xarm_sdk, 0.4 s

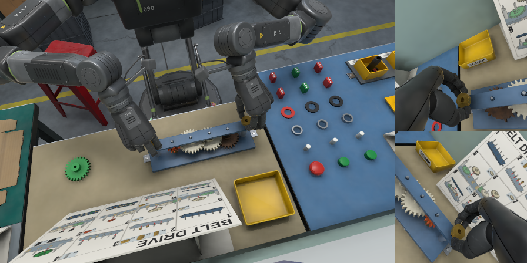R 551 -114 106, 0 0 -100, 94 34 0, 23, tips 15 27 124, 24 65 125, 7 65 125, -9 40 60, -20 39 55. L 550 155 104, 0 0 -100, -94 -34 0, 22, tips 15 -28 124, 24 -65 125, 6 -66 125, -10 -41 60, -21 -41 54. Base. Camera 838 -24 673, -45 6 -89, 23 97 -5
right.set_servo_cartesian([550.7, -113.7, 105.6, -180.0, -0.2, 109.9])
right.set_gripper_position(200)
right.move_thumb(15.5, 27.5, 124.1)
right.move_index(23.8, 65.3, 125.4)
right.move_middle(6.7, 64.9, 125.3)
right.move_ring(-9.5, 40.1, 60.5)
right.move_little(-20.5, 39.3, 54.9)
left.set_servo_cartesian([549.8, 155.3, 103.9, 179.9, 0.0, -70.0])
left.set_gripper_position(198)
left.move_thumb(14.8, -28.0, 124.3)
left.move_index(23.9, -65.0, 125.3)
left.move_middle(6.4, -65.7, 125.2)
left.move_ring(-9.6, -40.6, 59.7)
left.move_little(-21.0, -40.6, 54.2)
base.move(0.0, 0.0, 0.0)

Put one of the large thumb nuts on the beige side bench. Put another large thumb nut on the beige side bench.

right.set_servo_cartesian([509.0, -99.5, 114.1, -179.9, -0.2, 109.9])
right.set_gripper_position(63)
right.move_thumb(16.5, 43.5, 120.1)
right.move_index(22.7, 58.2, 123.4)
right.move_middle(5.9, 56.7, 122.4)
right.move_ring(-10.4, 41.0, 57.3)
right.move_little(-20.8, 39.9, 52.3)
left.set_servo_cartesian([507.1, 141.8, 113.0, 180.0, 0.0, -70.1])
left.set_gripper_position(65)
left.move_thumb(16.0, -38.6, 121.1)
left.move_index(22.9, -58.5, 123.9)
left.move_middle(6.0, -60.1, 123.2)
left.move_ring(-10.0, -41.9, 56.4)
left.move_little(-21.1, -41.5, 51.2)
base.move(-0.2, 0.0, 0.0)
